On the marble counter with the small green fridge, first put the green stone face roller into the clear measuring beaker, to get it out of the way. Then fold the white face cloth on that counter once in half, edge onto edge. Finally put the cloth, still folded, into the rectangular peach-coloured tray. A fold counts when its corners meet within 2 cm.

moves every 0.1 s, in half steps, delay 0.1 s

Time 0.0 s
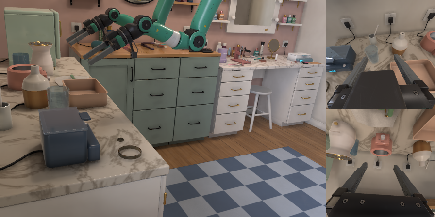C520 R390551611424554463544500410080e490531660 L434551521424554463456500590080e534531570

hold
R504504503504502503500 L505506502
R506514508508508507500 L513512507
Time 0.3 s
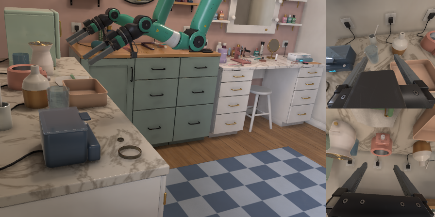C520 R390551611424554463544501410080e491531660 L434551521424554463456500590080e534531570

R512522514515512515500 L527526513
R518528517518512525500 L539538518
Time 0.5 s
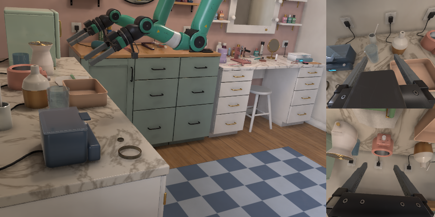C520 R391552612422553467542504409080e491531660 L436552522424554463456500590080e535531571

R526530515515504533500 L554552525
R535538511512494539500 L567562532503500496500
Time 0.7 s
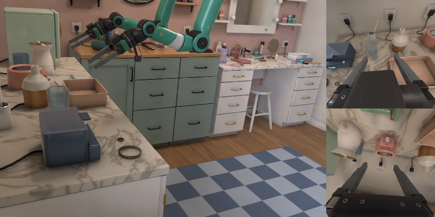C520 R393555614416546473537514408080e497533661 L440557524424554463456500590080e541533574

R542550514506484540500 L580572539504500491500
R550562521501476540500 L589580543508500485500
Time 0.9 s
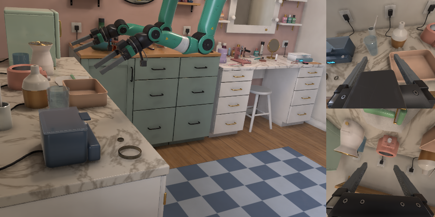C520 R396558614412539472538520409080e500534663 L445561527425555463456500590080e544534575

R555568539497474536500 L597584545509500479500
R557568556495476532500 L601586548510500476500
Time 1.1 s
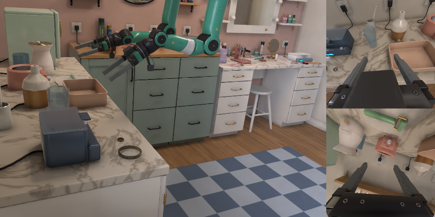C520 R400564617411528465542524412080e506535667 L453568531428559465456500590080e551535578

R555562568497478529500 L606584550512500475500
R551554573501480527500 L607582551512500475500
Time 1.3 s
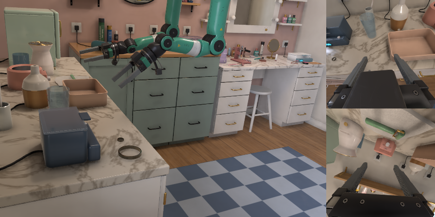C520 R405570622411520458546527415080e511535670 L462576535432566467456500590080e557535582

R549548562505478522500 L610578552512500475500
R544544549509474516500 L610576552510500476500
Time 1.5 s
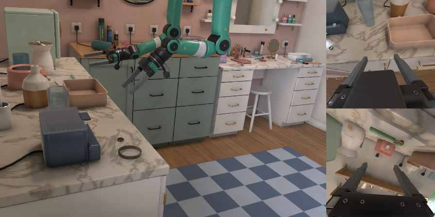C520 R409575629413513453548531418080e513535671 L472583540437572469456500590080e564535585

R543544534513470511500 L610572552510500476500
R538544520518464504500 L609568550511500478500
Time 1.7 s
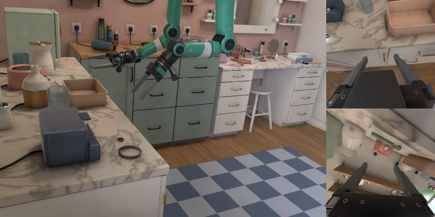C520 R413579633416510447553536423080e513535671 L482590545442577472456500590080e570534588

R534542513521460498500 L603560547509500479500
R532542512526460493500 L594554545510500481500
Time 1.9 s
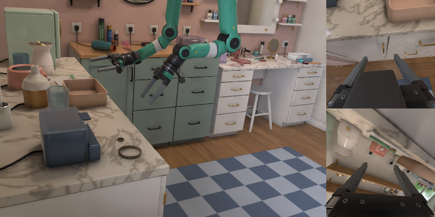C520 R417582635422512438560541432080e511535671 L491596549448581474456500590080e576532590

R533542519527460490500 L585546540508500482500
R531540524529462487500 L580542539508500485500
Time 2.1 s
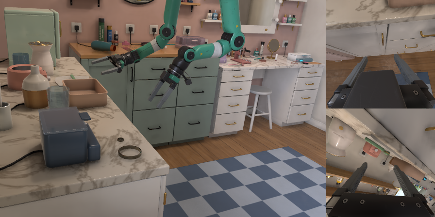C520 R419586636431518430569545443080e508535672 L499600553452585477456500590080e580531593

R533538532530464484500 L576540536508500485500
R533534541532466483500 L574538535508500485500
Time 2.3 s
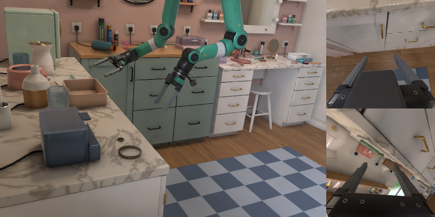C520 R422590638440527425577546455080e505535673 L506604557456587479456500590080e584529595

R535532549533468482500 L573534534508500485500
R537528555533470482500 L571532535508500485500
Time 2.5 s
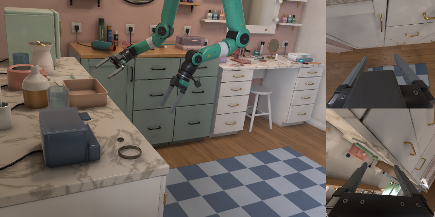C520 R426593642449537422583546468080e504535674 L513607560460590481456500590080e587528596

R539524561535472481500 L570532533507500483500
R541518564534472479500 L569532531507500483500
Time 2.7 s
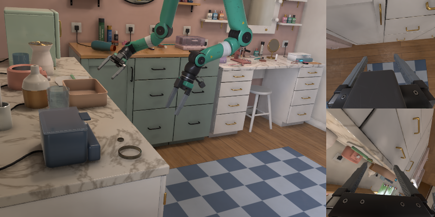C520 R429595647459548422588544480080e502534675 L519610563464592483456500590080e589526597

R542514566534472479500 L569530531507500483500
R545510567533472478500 L566528530508500485500
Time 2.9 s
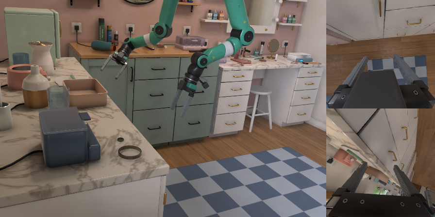C520 R433597653468558425591540492080e501534676 L525613566469594485456500590080e591525598

R548504565533472478500 L564526531508500485500
R548500565533472478500 L564524529508500485500
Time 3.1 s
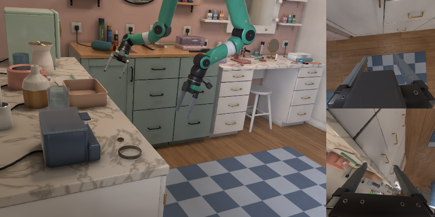C520 R437598659479567429594534503080e500534678 L531615569473596487456500590080e593524599

R548498560532472476500 L561524529506500486500
R546496557531470474500 L560522527507500487500
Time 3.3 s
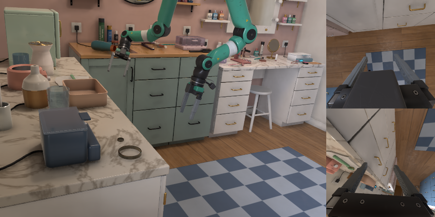C520 R442598664489575435596526514080e499534679 L536617571478597489456500590080e594523600

R541494551528472476500 L552520524505500488500e515490499
R535494545526474477500 L545516521504500491500e514492497
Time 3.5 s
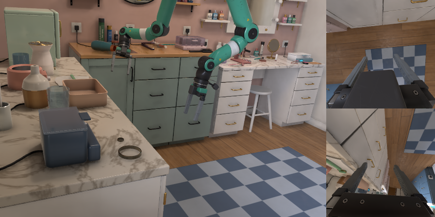C520 R446598670501581442596516524080e497533679 L542619574482598491456500590080e596522600

R527494538522480481500 L538514516502500492500e516494487
R521496530519484485500 L530512513503500494500e513496491
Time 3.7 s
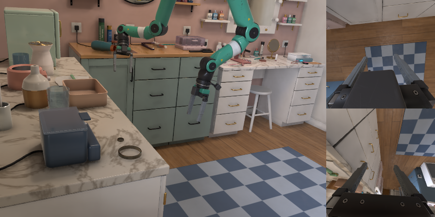C520 R449597674510585449594508532080e495533680 L545621576484598492456500590080e597521600

R513496520512488489500 L518506508e508496494
L509504504
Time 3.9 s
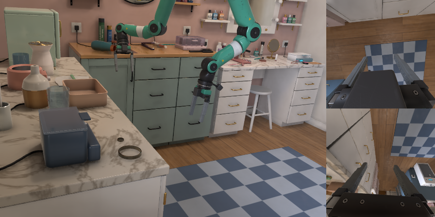C520 R451597677516587454593502536080e494532680 L548622577486599493456500590080e598520599

hold
hold
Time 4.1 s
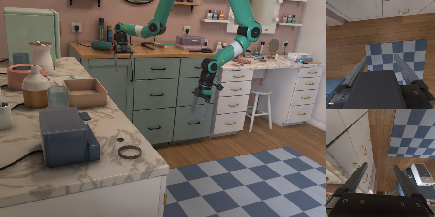C520 R451596677519588456592500538080e492532680 L549622577486599493456500590080e599520599

hold
R499498498 L500498500
R500488500e502488499 L500486500e501488502
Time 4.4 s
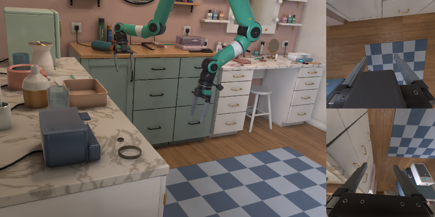C520 R451596677519588456592500538080e492532680 L549622577486599493456500590080e599520598

R500472500e502472499 L502470499e500470500
R500454500e502456499 L500454500e501454502
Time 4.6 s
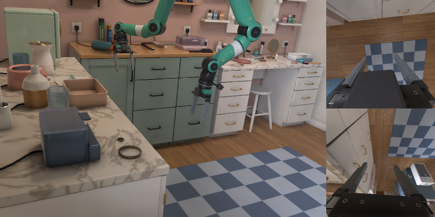C520 R451595677519588456592500538080e492532680 L549621577486599493456500590080e599520599

R500448500e502450499 L500448500e500448500
R500450500e500448500 L500452500e497450499
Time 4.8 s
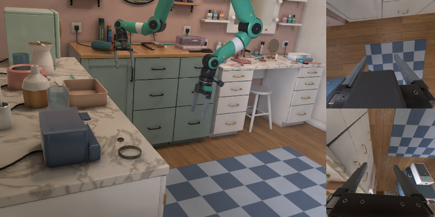C520 R451591677519588456592500538080e492528680 L549616577486599493456500590080e599516599

R500466500e500460500 L500466500e497462499
hold
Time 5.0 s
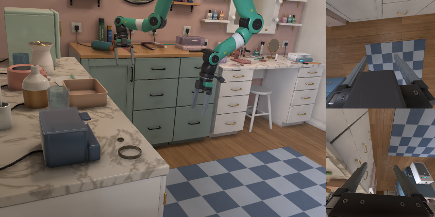C520 R451587677519588456592500538080e492523680 L549612577487599494456500590080e599511599

hold
hold
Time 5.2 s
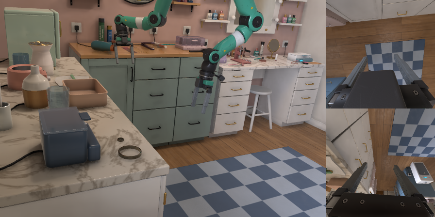C520 R451586677519588456592500538080e492521680 L549611577486599494456500590080e599509599

hold
hold
B502500500
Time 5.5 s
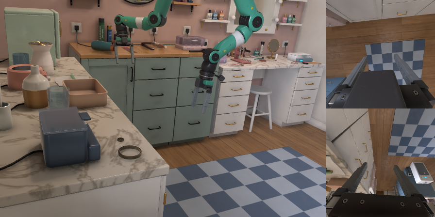C520 R451585677519588456592500538080e492521680 L549611577486599494456500590080e599509599

B510499502
B523499504
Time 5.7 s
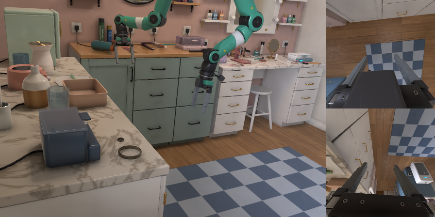C520 R451585677519588456592500538080e492521680 L548611577487599494456500590080e599509599

B536498506
B547498508
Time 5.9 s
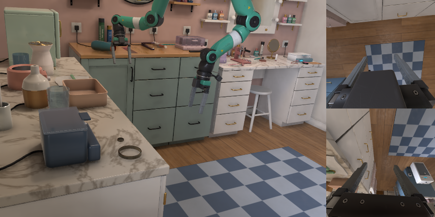C520 R445585674519588456592500539080e488521679 L544611575486599493456500590080e595509597

B555497509
B561497510
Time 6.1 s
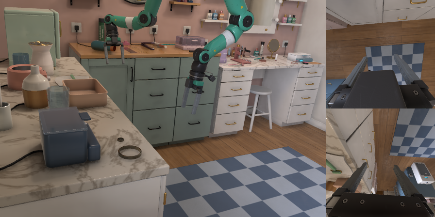C520 R435585669519588456592500540080e479521674 L535611571486599493454500589080e587509594

B565497511
B567497511
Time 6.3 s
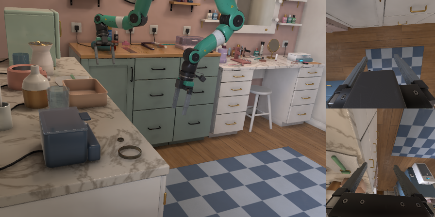C520 R422585662520588456591500542080e467521669 L523611566487599493453500588080e575509590

B565497511
B561497510
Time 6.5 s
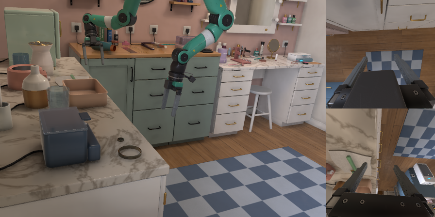C520 R408585655521588457590500543080e453521662 L511611560487599493452500588080e563509585

B554497509
B544498508
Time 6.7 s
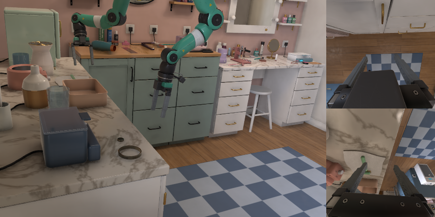C520 R396585648521588457590500544080e440521655 L500611555487599493450500587080e551509580

B533498506
B521499504
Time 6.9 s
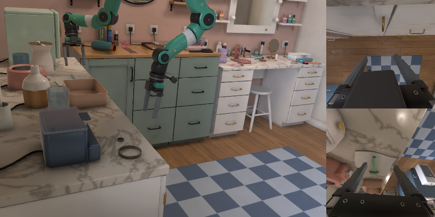C520 R388585643522588457589500545080e430521650 L493611551487599492449500586080e543509577

B509500501
R503500501
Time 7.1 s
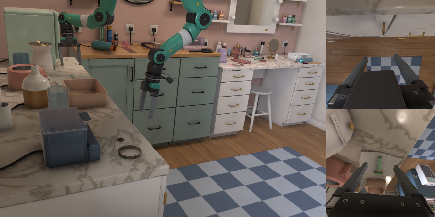C520 R384585641522588457589500546080e426521648 L489611549487599492449500586080e538509575

hold
hold
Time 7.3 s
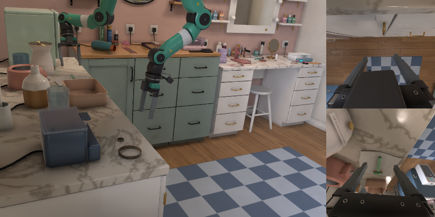C520 R385585641522588457589500546080e425521647 L490611549487599492449500586080e538509574

hold
hold
R502514492500502500460
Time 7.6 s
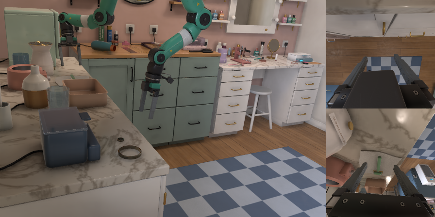C520 R385585641522588457589500546080e426521647 L490611549487599492449500586080e538509574

R505530484500502500460
R509544475500502500460
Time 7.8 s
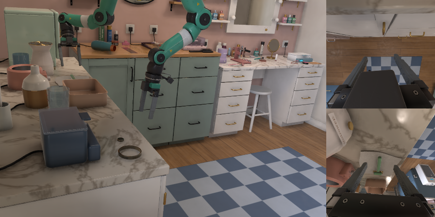C520 R385587640522588457589500545075e426521647 L490611549487599492449500586080e538509574

R509546475501504502466
R508544477
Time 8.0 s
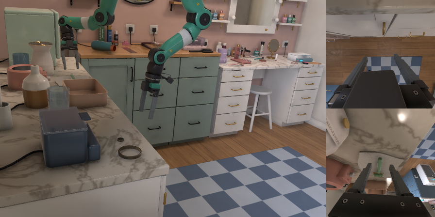C520 R386591638522588457589500545046e426521647 L490611549487599492449500586080e538509574

R506540481
R504534486
